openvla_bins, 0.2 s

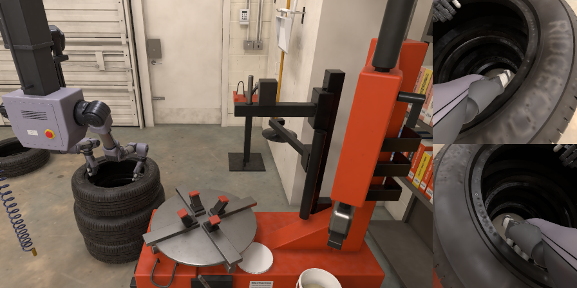R -498 248 2007, 49 86 18, -86 44 26, 0, tips 54 100 77, 24 74 102, 5 68 103, -13 67 100, -33 69 87. L -936 208 2071, -56 78 29, -82 -57 -3, 0, tips 62 -97 79, 23 -71 100, 5 -67 99, -13 -64 97, -33 -69 89. Base. Camera 1732, 1 -89 -46

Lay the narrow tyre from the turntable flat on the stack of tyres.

128 139 133 128 128 128 0 128 128 128 128 128 128 128 128 128 128 128 128 128 128 128 128 139 134 128 128 128 0 128 128 128 128 128 128 128 128 128 128 128 128 128 128 128 128 128 128
